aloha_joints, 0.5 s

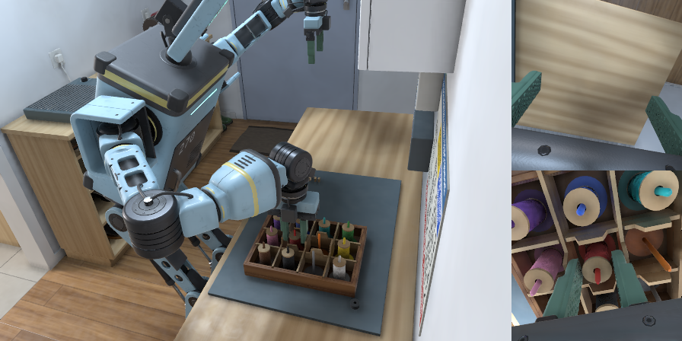R joints 113 51 -88 110 -93 90 -32, 479 -244 66, 1 -1 -100, 100 2 1, 32. L joints 153 64 -94 109 -64 112 -130, 401 344 308, 0 0 -100, 0 100 0, 110. Torso joints 415. Base. Camera 700 -957 751, -33 77 -55, 94 33 -9
[2.667, 1.124, -1.637, 1.907, -1.115, 1.958, -2.277, 1.00, 1.969, 0.887, -1.544, 1.921, -1.615, 1.572, -0.553, 0.29, 0.415, 0.000, 0.000, 0.000]

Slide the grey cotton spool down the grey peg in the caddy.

[2.666, 1.124, -1.637, 1.906, -1.116, 1.958, -2.278, 1.00, 2.024, 0.856, -1.502, 1.933, -1.552, 1.640, -0.510, 0.36, 0.415, 0.000, 0.000, 0.000]
